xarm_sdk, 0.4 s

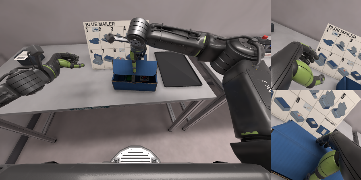R 536 3 974, -4 0 -100, 100 -5 -4, 96, tips 14 -12 123, 21 103 125, 4 102 125, -12 103 122, -28 102 104. L 505 278 1016, 63 -60 -50, -74 -65 -15, 42, tips 15 -18 124, 21 -75 126, 4 -76 125, -13 -76 121, -27 -78 109. Base. Head 0 52. Camera 97 2 1312, 61 0 -79, 0 -100 0
right.set_servo_cartesian([536.4, 2.5, 974.1, -177.6, -0.1, 87.1])
right.set_gripper_position(850)
right.move_thumb(14.4, -11.6, 123.1)
right.move_index(20.8, 102.8, 125.2)
right.move_middle(4.1, 101.9, 125.4)
right.move_ring(-12.3, 102.6, 121.8)
right.move_little(-27.7, 101.7, 103.7)
left.set_servo_cartesian([504.6, 278.5, 1015.9, -163.6, -58.5, -62.6])
left.set_gripper_position(373)
left.move_thumb(15.1, -18.3, 124.5)
left.move_index(21.0, -75.3, 125.6)
left.move_middle(3.8, -75.6, 124.8)
left.move_ring(-12.5, -76.1, 121.5)
left.move_little(-27.2, -77.9, 109.5)
base.move(0.0, 0.0, 0.0)
head.move(-0.1, 52.0)

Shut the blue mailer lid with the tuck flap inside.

right.set_servo_cartesian([537.1, 2.5, 973.5, -177.8, -0.1, 87.0])
right.set_gripper_position(733)
right.move_thumb(16.6, -5.5, 125.3)
right.move_index(20.8, 101.9, 125.2)
right.move_middle(4.2, 102.2, 125.3)
right.move_ring(-12.3, 102.4, 121.7)
right.move_little(-27.6, 101.4, 104.3)
left.set_servo_cartesian([504.7, 278.3, 1015.9, -163.7, -58.5, -62.6])
left.move_thumb(15.1, -18.3, 124.2)
left.move_index(20.7, -75.9, 125.0)
left.move_middle(3.7, -76.4, 125.0)
left.move_ring(-12.5, -75.9, 121.4)
left.move_little(-27.2, -78.0, 109.5)
base.move(0.0, 0.1, 0.0)
